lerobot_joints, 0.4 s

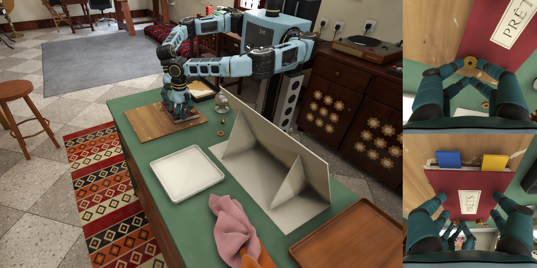R joints 85 27 -92 78 -77 67 46, 538 -33 56, 0 39 -92, -100 -1 0, 80, tips 18 -48 131, 19 48 131, -19 48 132, -19 -48 131. L joints 91 18 -100 64 -85 82 -113, 571 97 52, 0 0 -100, -93 -36 0, 17, tips 18 17 131, 19 -16 130, -19 -7 127, -19 5 127. Torso joints 623. Base. Camera 892 888 621, -37 -69 -62, -88 47 0
{"right_j1.pos": 85.0, "right_j2.pos": 27.3, "right_j3.pos": -92.5, "right_j4.pos": 77.8, "right_j5.pos": -77.4, "right_j6.pos": 66.9, "right_j7.pos": 45.9, "right_grip.pos": 72, "right_thumb_x.pos": 18.5, "right_thumb_y.pos": -48.1, "right_thumb_z.pos": 131.3, "right_index_x.pos": 18.6, "right_index_y.pos": 48.3, "right_index_z.pos": 131.2, "right_middle_x.pos": -18.6, "right_middle_y.pos": 48.2, "right_middle_z.pos": 131.6, "right_ring_x.pos": -18.6, "right_ring_y.pos": -47.7, "right_ring_z.pos": 130.8, "left_j1.pos": 90.8, "left_j2.pos": 17.7, "left_j3.pos": -99.6, "left_j4.pos": 63.7, "left_j5.pos": -85.1, "left_j6.pos": 81.8, "left_j7.pos": -113.2, "left_grip.pos": 16, "left_thumb_x.pos": 18.3, "left_thumb_y.pos": 17.4, "left_thumb_z.pos": 130.8, "left_index_x.pos": 18.6, "left_index_y.pos": -16.3, "left_index_z.pos": 130.4, "left_middle_x.pos": -18.6, "left_middle_y.pos": -6.6, "left_middle_z.pos": 127.1, "left_ring_x.pos": -18.6, "left_ring_y.pos": 5.4, "left_ring_z.pos": 127.1, "t1.pos": 622.8, "forward.pos": 0.0, "left.pos": 0.0, "turn_left.pos": 0.0}

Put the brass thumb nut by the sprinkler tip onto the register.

{"right_j1.pos": 83.9, "right_j2.pos": 27.1, "right_j3.pos": -92.7, "right_j4.pos": 77.2, "right_j5.pos": -77.5, "right_j6.pos": 66.0, "right_j7.pos": 45.0, "right_grip.pos": 74, "right_thumb_x.pos": 18.6, "right_thumb_y.pos": -49.6, "right_thumb_z.pos": 131.9, "right_index_x.pos": 18.6, "right_index_y.pos": 49.9, "right_index_z.pos": 131.2, "right_middle_x.pos": -18.6, "right_middle_y.pos": 48.5, "right_middle_z.pos": 131.5, "right_ring_x.pos": -18.6, "right_ring_y.pos": -47.8, "right_ring_z.pos": 130.7, "left_j1.pos": 89.8, "left_j2.pos": 15.8, "left_j3.pos": -98.5, "left_j4.pos": 59.3, "left_j5.pos": -85.5, "left_j6.pos": 82.5, "left_j7.pos": -144.5, "left_grip.pos": 22, "left_thumb_x.pos": 18.3, "left_thumb_y.pos": 21.7, "left_thumb_z.pos": 130.8, "left_index_x.pos": 18.6, "left_index_y.pos": -20.8, "left_index_z.pos": 130.5, "left_middle_x.pos": -18.6, "left_middle_y.pos": -11.1, "left_middle_z.pos": 127.3, "left_ring_x.pos": -18.6, "left_ring_y.pos": 9.9, "left_ring_z.pos": 127.1, "t1.pos": 622.3, "forward.pos": 0.0, "left.pos": 0.1, "turn_left.pos": 0.0}
